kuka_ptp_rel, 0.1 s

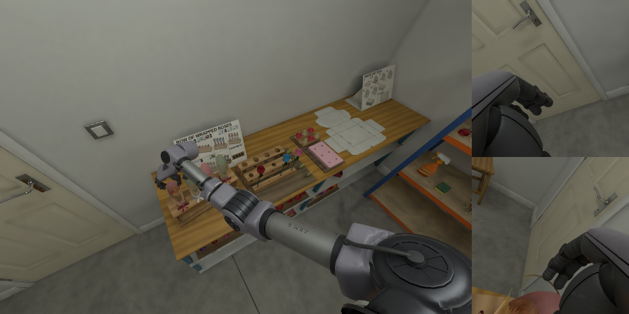R joints 50 -2 45 29 -71 -55, 690 -159 311, 1 2 -100, 61 79 2, 47, tips 15 16 124, 23 78 125, 5 78 126, -11 40 65, -27 38 59. L joints 0 22 116 18 -78 10, 476 359 333, 0 0 -100, -100 0 0, 96, tips 15 12 123, 26 -105 124, 5 -106 125, -16 -106 122, -40 -102 103. Torso joints 677. Base. Head -48 52. Camera 210 -56 1024, 41 -46 -79, -74 -67 0

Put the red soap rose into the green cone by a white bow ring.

R: PTP_REL {A1 -0.13, A2 -0.02, A3 1.19, A4 -0.18, A5 -0.92, A6 0.54}
R: GRIP(47.5)
